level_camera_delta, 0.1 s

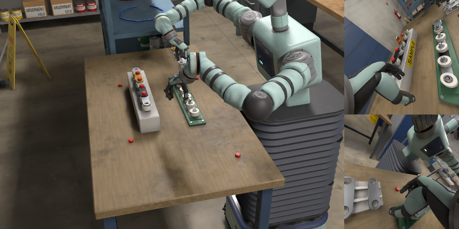R 15 859 1858, 4 100 2, 79 -2 -62, 28, tips 13 11 105, 13 67 106, 5 37 62. L -12 804 1393, 0 100 0, 84 0 -55, 50, tips 13 -8 105, 20 -70 105, 5 -70 105. Base. Camera 936, -2 53 85, 100 4 0

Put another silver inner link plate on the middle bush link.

R505503522499519501501t500500500i500501500m500500500 L500500500500500500501t500501500i500500500m500500500 B500500500
